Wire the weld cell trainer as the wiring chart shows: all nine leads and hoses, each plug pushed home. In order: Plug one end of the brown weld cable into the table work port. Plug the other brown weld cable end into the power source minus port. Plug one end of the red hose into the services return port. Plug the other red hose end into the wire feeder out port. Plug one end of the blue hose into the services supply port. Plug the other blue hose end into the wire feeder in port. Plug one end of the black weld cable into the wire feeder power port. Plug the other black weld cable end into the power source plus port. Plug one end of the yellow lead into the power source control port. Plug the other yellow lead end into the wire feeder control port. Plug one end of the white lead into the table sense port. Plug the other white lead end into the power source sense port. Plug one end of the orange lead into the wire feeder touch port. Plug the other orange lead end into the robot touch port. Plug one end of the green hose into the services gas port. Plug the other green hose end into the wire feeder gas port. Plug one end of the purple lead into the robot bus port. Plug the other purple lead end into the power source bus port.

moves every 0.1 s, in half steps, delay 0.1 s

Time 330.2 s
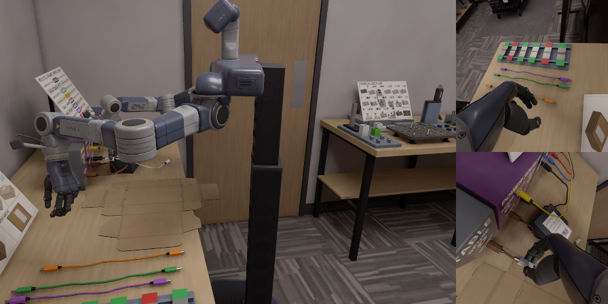C521 R375639589503591458487542590010t517532625i525556626m507558625r490543556l478542550e431592643 L380626456461592503424466555024t515473625i524433625m506433625r490460566l479461559e448568440

R447498489500502502500
R457498492e479480468
R468498495
R486498499
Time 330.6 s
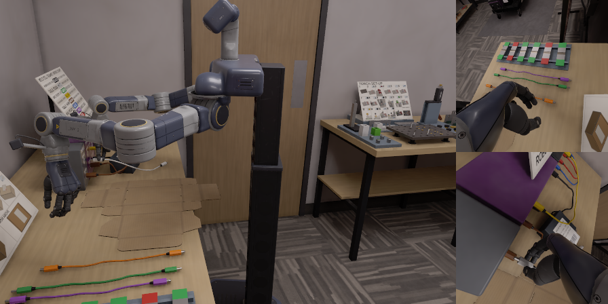C521 R363639587503591458488542590010t517532625i525556626m507558625r490543556l478542550e426588635 L379626456461592503424466555024t515473625i524433625m506433625r490460566l479461559e448568440

R498498500
hold
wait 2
Ri496487495
hold
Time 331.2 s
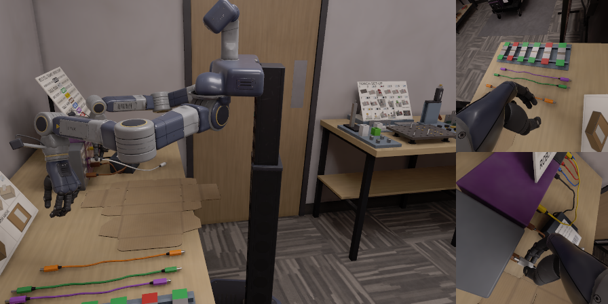C521 R362639587502591458488542590010t517532625i525556626m507558625r490543556l478542550e425587633 L380626456461592503424466555024t515473625i524433625m506433625r490460566l479461559e448568439

R504500504
hold
hold
hold
R490498497500494502500
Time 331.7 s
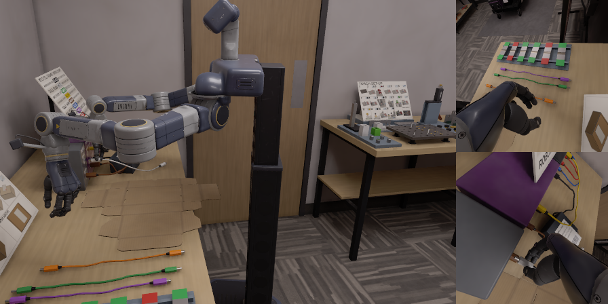C521 R362639587502591458488542590010t517532625i524557626m507558625r490543556l478542550e425587634 L380626456461592503424466555024t515473625i524433625m506433625r490460566l479461559e448568439

R478498496500490502500
R480498496498492502500t502521493
R490498499
R494498499
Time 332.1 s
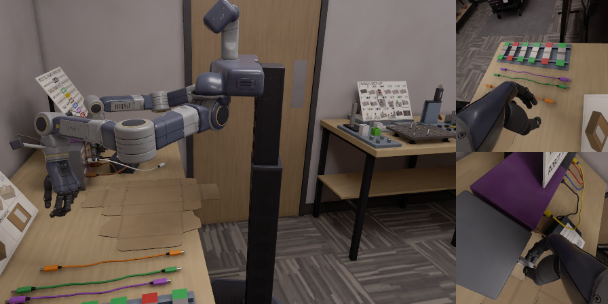C521 R359639586504590458483542589010t517532625i524557626m507558625r490543556l478542550e424586632 L379626456461592503424466555024t515473625i524433625m506433625r490460566l479461559e448568439

R496498500
hold
hold
hold
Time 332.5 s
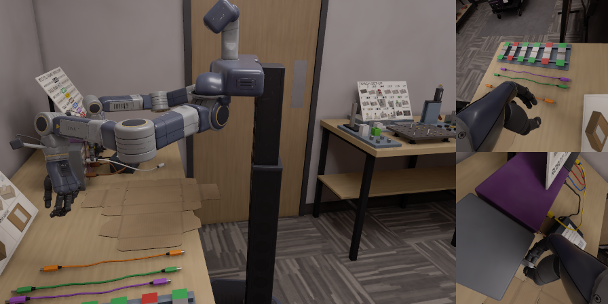C521 R357639586504590457483543589010t516532625i524557626m507558625r490543556l478542550e423586631 L380626456461592503424466555024t515473625i524433625m506433625r490460566l479461559e448568439

R498498500t503525490i497485494m499490495
R494498499t504532486i496482492m498487493
R492496497t504533486i496481492
R492496497m499486493
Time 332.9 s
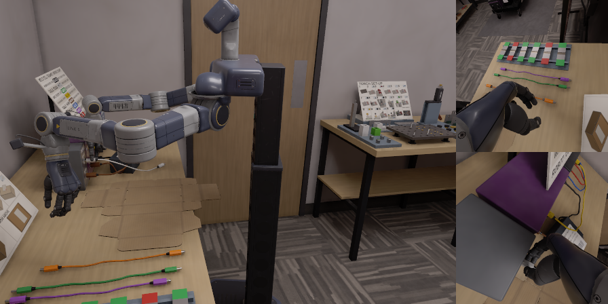C521 R357639586504590457483543589010t515532624i522557626m507558625r490543556l478542550e423585630 L380626456461592503424466555024t515473625i524433625m506433625r490460566l479461559e448568440

R490500497t506533485
R490502497
R490500497m498488494
R486498499
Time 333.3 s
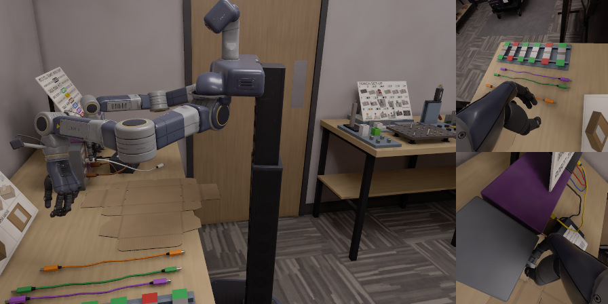C521 R355639585504590457483543589009t513532624i517557626m507557625r490543556l478542550e422585628 L380626456461592503424466555024t515473625i524433625m506433625r490460566l479461559e448568440

R486498499
R486498499
R488498497
R488498495
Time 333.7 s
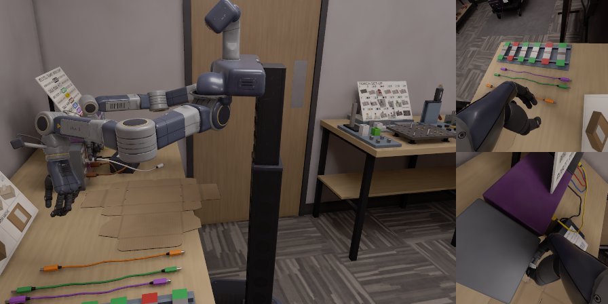C521 R354639585504590457483543589009t510533624i516557626m504558625r490543556l478542550e422584626 L380626457461592503424465555024t515473625i524433625m506433625r490460566l479461559e448568440

R491500493
Rt508532486i504482492m501486493
R498500498
R506498503
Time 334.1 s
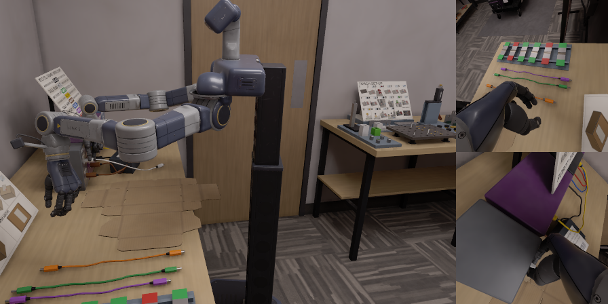C521 R354639585504590457483543589009t511533624i519557626m505558625r490543556l478542550e421584626 L380626457461592503424466555024t515473625i524433625m506433625r490460566l479461559e448568440

R506496503
hold
Rt505533485i495481492
hold
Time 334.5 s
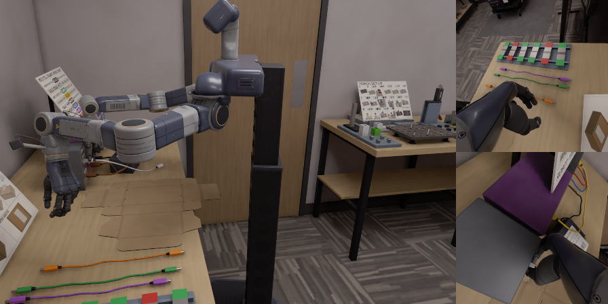C521 R354639585504590457483543589009t513533624i525557626m507558625r490543556l478542550e422585627 L379626456461592503424466555024t515473625i524433625m506433625r490460566l479461559e448568439

R502496500t505533485i493481491
R504496500t506533485i490480490
R506496501t505526490i490484493m498489495
Rt502509497i499494498m499496498
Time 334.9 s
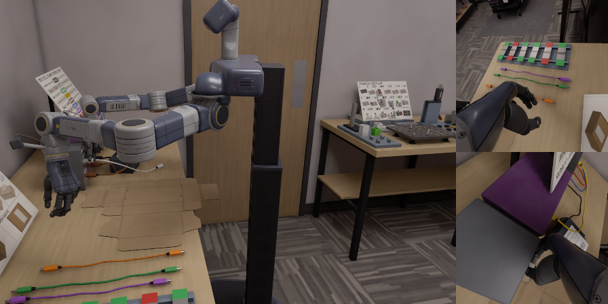C521 R354639585503590457483543589009t513533624i527556626m507558625r490543556l478542550e422585628 L379626456461592503424466555024t515473625i524433625m506433625r490460566l479461559e448568439

Rt501499500i507499500m501501500
R508498503t500498500i505501500m501502500
Rt499497500i502503499m501503500
Rt499497500i501503499m500504500
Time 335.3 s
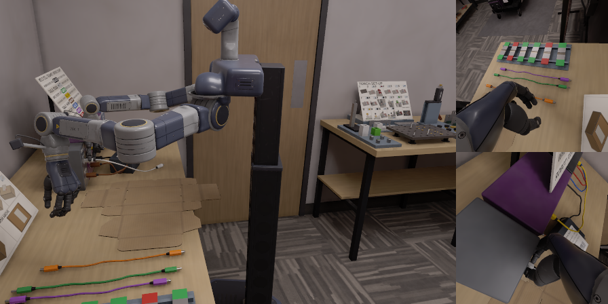C521 R355639585503590457483543589014t514530625i530558626m507559625r490543556l478542550e422585628 L380626456461592503424466555024t515473625i524433625m506433625r490460566l479461559e448568439

Rt500495500i500511499m500507500r500498504l500498504
Rt501498500i497508500m499505500l500499503
Rt501500500i495504500r500498507l501498505
Ri495499500r500500504l501499502
